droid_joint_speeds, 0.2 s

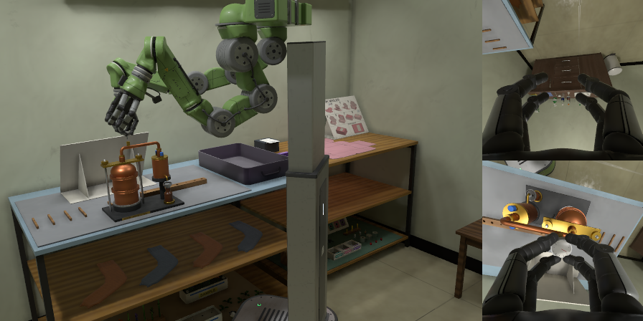R joints -30 63 2 44 125 141 87, 620 109 1122, 0 0 -100, 36 93 0, 9, tips 20 -13 146, 18 12 146, -18 7 144, -18 -10 145. L joints 45 -27 82 94 117 151 27, 373 493 1241, 40 41 -82, -71 71 0, 45, tips 18 31 146, 18 -31 147, -18 -31 147, -18 31 146. Torso joints 836. Base. Camera -436 1560 1454, 34 -90 -26, -94 -35 -4

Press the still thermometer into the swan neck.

[0.01, -0.03, 0.03, 0.03, -0.03, 0.04, -0.04, 1.00, 0.000, 0.000, 0.000, 0.000, 0.000, 0.000, 0.000, 0.000, 0.000, 0.000, 0.000, 0.000, 0.00, 0.00, 0.00, 0.00, 0.00, 0.00, 0.00, 0.64, 0.000, 0.000, 0.000, 0.000, 0.000, 0.000, 0.000, 0.000, 0.000, 0.000, 0.000, 0.000, 0.000, 0.000, 0.000, 0.00]
